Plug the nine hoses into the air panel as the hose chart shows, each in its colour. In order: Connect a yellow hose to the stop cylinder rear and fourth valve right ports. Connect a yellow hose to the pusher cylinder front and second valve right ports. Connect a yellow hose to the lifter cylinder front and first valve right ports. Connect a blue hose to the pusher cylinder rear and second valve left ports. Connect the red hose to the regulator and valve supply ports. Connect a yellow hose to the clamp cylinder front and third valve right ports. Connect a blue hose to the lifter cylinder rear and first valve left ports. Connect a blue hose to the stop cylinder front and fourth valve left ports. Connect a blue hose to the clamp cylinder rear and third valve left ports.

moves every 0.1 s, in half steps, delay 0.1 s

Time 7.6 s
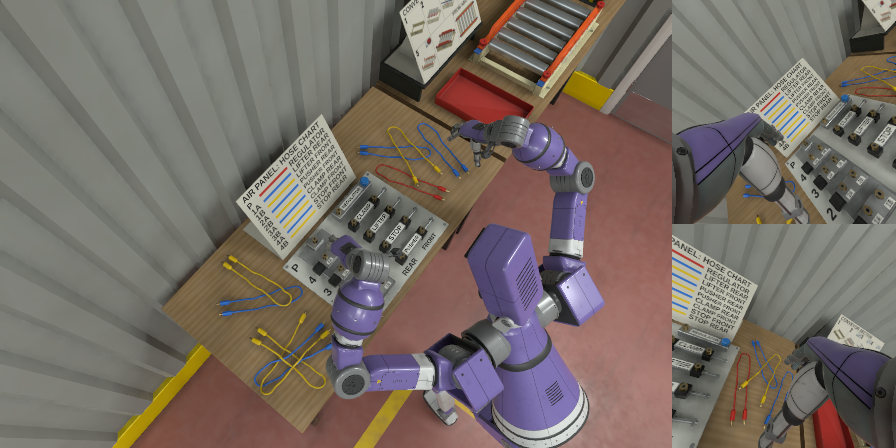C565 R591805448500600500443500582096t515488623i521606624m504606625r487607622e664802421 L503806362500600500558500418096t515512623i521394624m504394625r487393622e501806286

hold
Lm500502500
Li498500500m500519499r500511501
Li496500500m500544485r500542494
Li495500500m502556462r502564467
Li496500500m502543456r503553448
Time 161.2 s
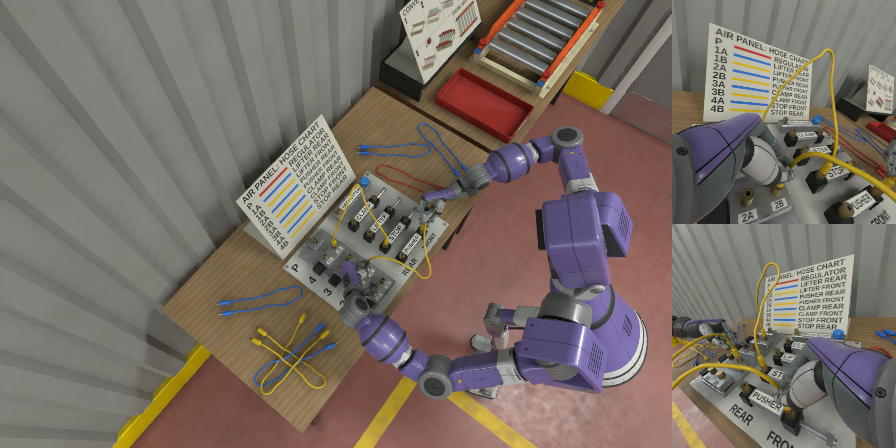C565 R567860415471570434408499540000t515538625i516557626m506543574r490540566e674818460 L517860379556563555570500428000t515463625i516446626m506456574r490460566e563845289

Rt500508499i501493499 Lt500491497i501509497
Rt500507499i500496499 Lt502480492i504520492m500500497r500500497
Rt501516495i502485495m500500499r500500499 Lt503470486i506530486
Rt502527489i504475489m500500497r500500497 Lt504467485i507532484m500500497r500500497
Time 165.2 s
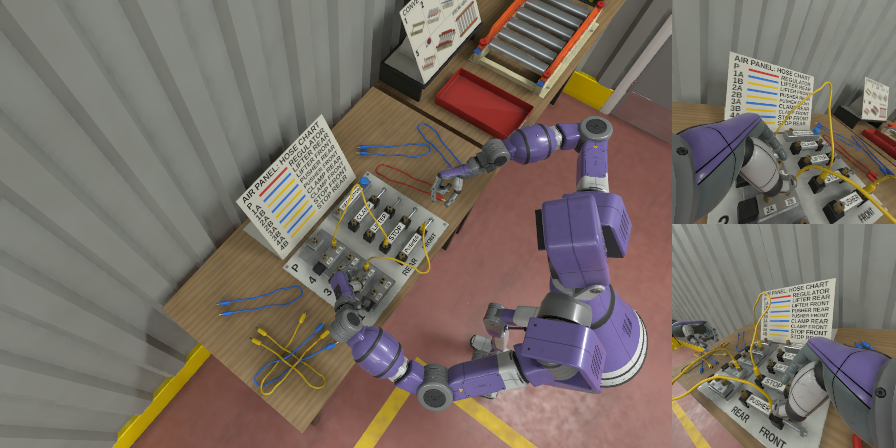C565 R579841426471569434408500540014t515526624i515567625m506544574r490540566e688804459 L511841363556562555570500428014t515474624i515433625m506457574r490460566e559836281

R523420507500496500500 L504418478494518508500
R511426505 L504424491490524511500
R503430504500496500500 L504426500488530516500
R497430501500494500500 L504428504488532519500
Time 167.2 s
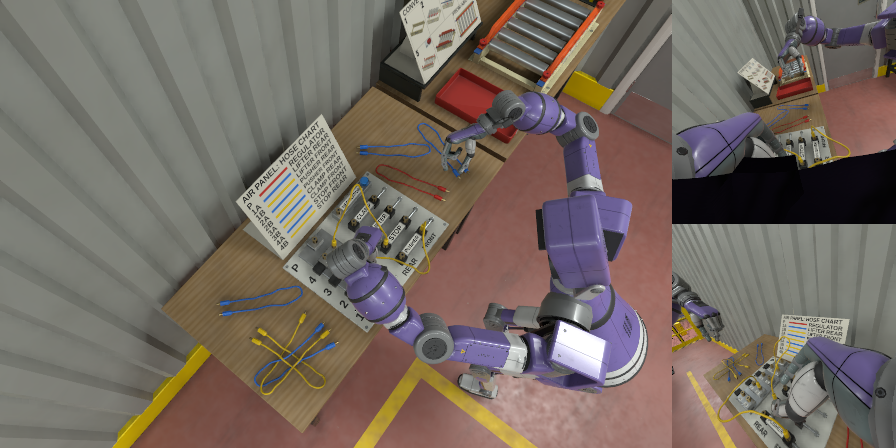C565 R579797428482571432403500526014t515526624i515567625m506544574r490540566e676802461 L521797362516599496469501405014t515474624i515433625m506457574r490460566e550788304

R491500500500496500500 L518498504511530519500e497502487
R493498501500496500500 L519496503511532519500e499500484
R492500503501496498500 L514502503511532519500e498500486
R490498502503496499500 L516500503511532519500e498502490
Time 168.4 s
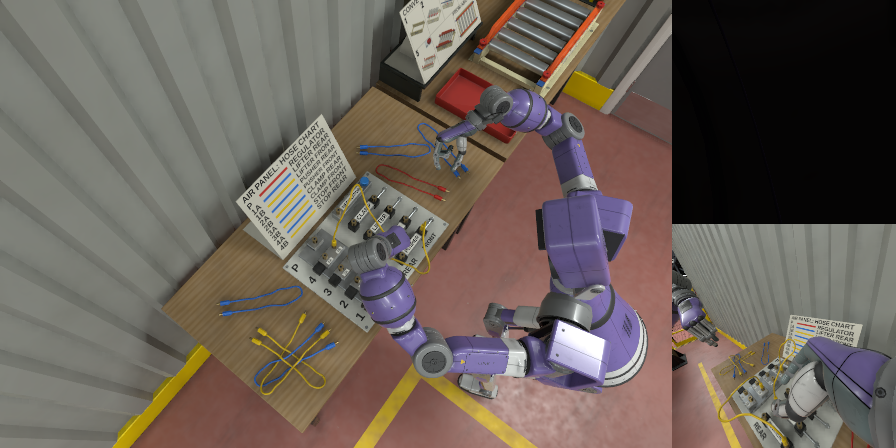C565 R574796429488572431401499516014t515526624i515567625m506544574r490540566e667803462 L530796365485595527415502448014t515474624i515433625m506457574r490460566e550792296

L509500500511520505500
R497500501 L502500501504508502500
L499500502
hold
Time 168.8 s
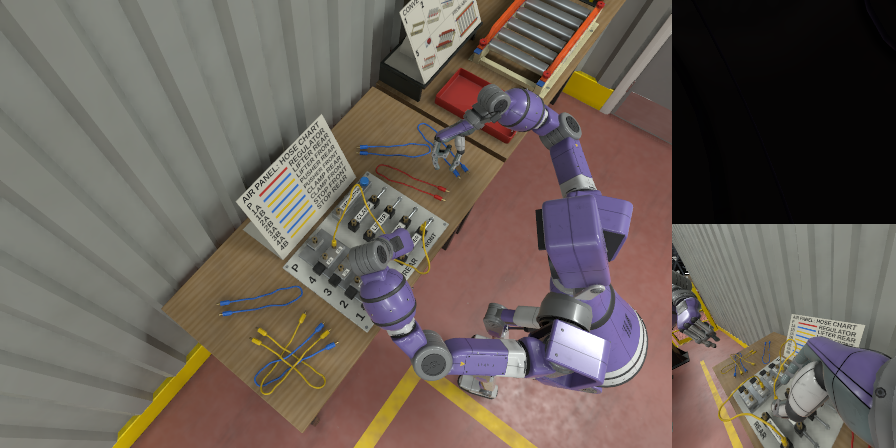C565 R573796429490572431401500514014t515526624i515567625m506544574r490540566e665803462 L531796365485592535409501459014t515474624i515433625m506457574r490460566e549793295

L502500501500502500500
R496500500500498500500 L504500500508512502500
R493500501500496500500 L511500501515524505500
R491500500502496501500 L511502501521530508500
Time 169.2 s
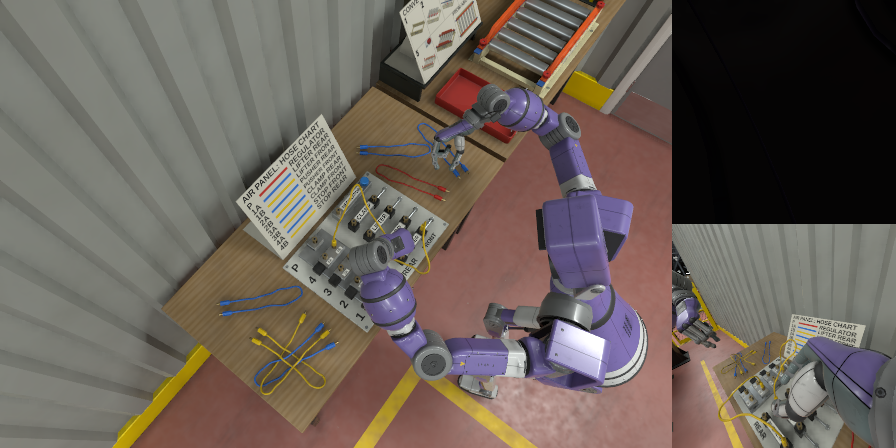C565 R572796429491572431401500514014t515526624i515567625m506544574r490540566e664803462 L532796366486591540407502464014t515474624i515433625m506457574r490460566e549793295

R491498500502496501500 L513502502521532506500
R490498502500496500500 L513500502521532503500e501506494
R490498502500496500500 L513500502521532502500e499498493
R490498502500496500500 L511500501522532500500
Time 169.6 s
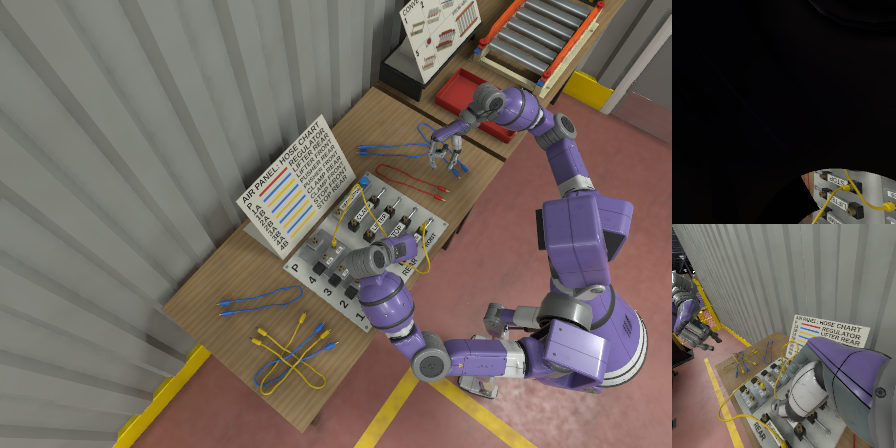C565 R570796429493572431401500510014t515526624i515567625m506544574r490540566e661803462 L535796367494583556401501487014t515474624i515433625m506457574r490460566e549796295

R493498501502496501500 L510502503522532500500
R493500501502496501500 L509502504520530501500
R493500501500496500500 L508500502517524502500
L506500501513518502500
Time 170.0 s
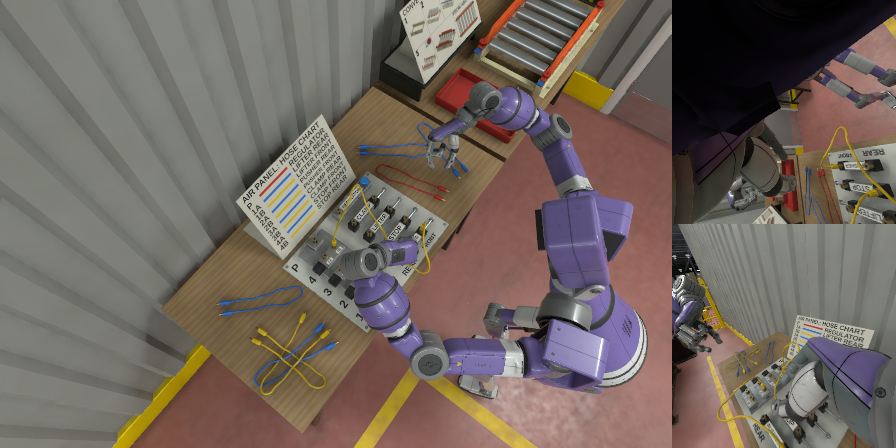C565 R569796430494573432400499507014t515526624i515567625m506544574r490540566e658804461 L537796368508573568400501510014t515474624i515433625m506457574r490460566e549798296

R496500500501498498500 L504500500509514500500e501494498
L504500502
hold
hold
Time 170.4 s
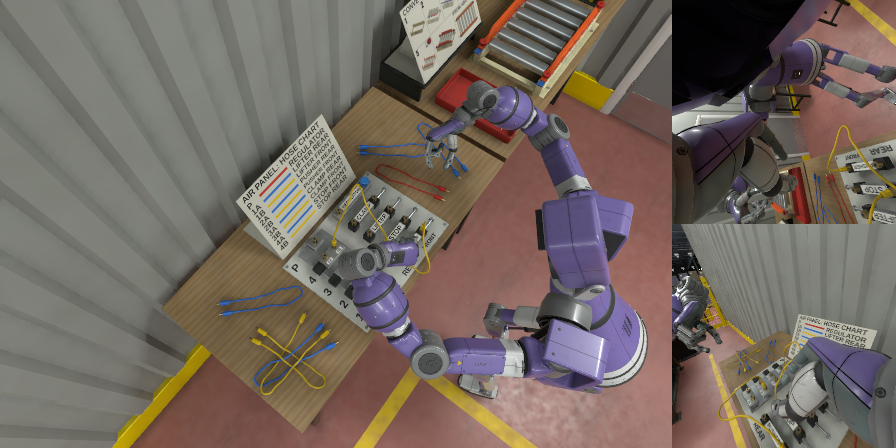C565 R568796430496573432400500506014t515526624i515567625m506544574r490540566e656804461 L539795368513569571402500518014t515474624i515433625m506457574r490460566e549798296

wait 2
B500502499
B500504497
B500506496
B500508495
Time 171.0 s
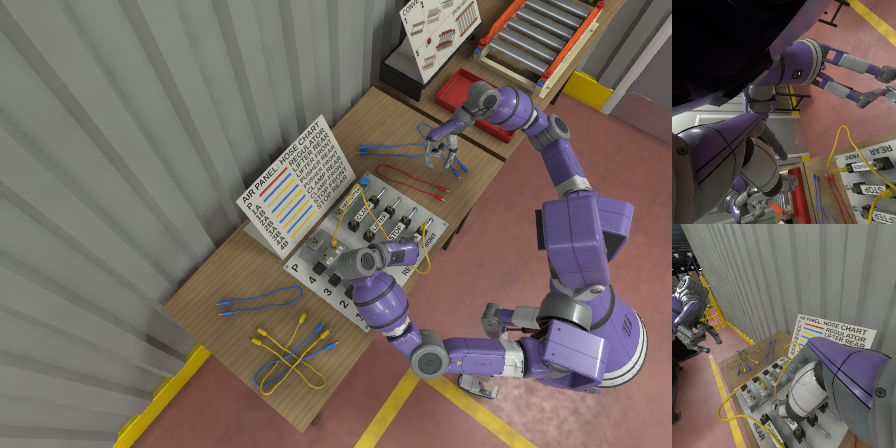C565 R568796430495573432400500507014t515526624i515567625m506544574r490540566e656804460 L539796368513569571402500518014t515474624i515433625m506457574r490460566e549798296

B501511494
B501513493
B501515491
B500517490
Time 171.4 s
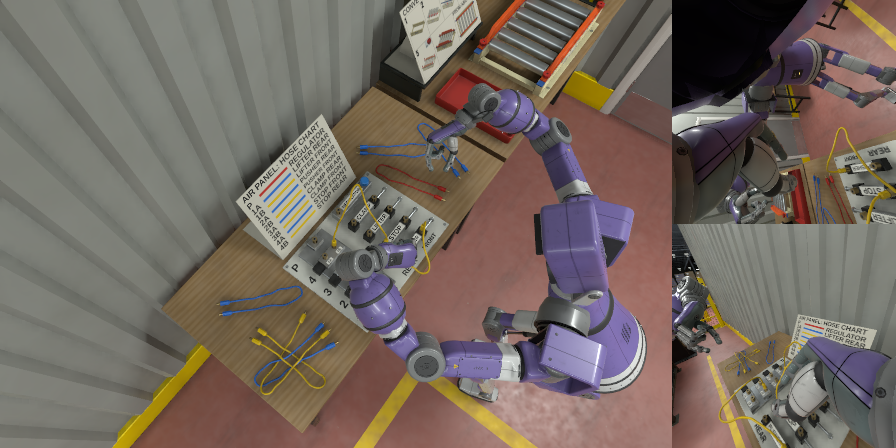C565 R568796427494573432400500508014t515526624i515567625m506544574r490540566e656804457 L537795366514570570402500520014t515474624i515433625m506457574r490460566e546798294

B500519489
B501521488
B501523487
B501525486
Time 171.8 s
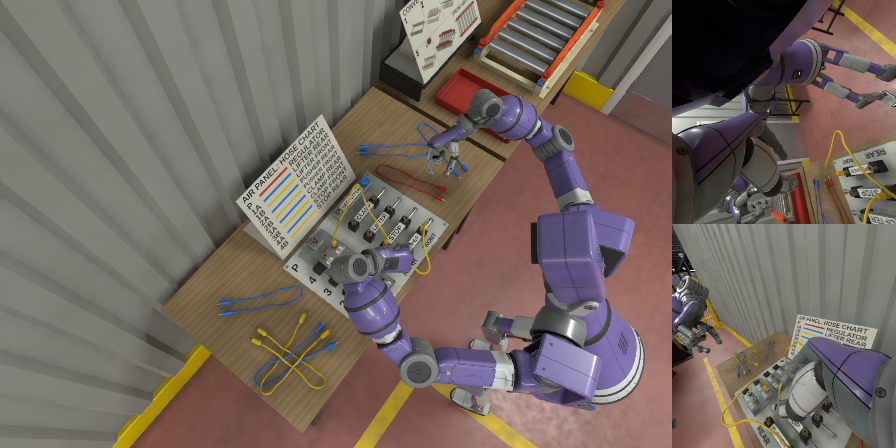C565 R568796423492573432401500511014t515526624i515567625m506544574r490540566e657804450 L535795363517570570403500523014t515474624i515433625m506457574r490460566e541798291

B501526485
B501528484
B501529483
B502531482
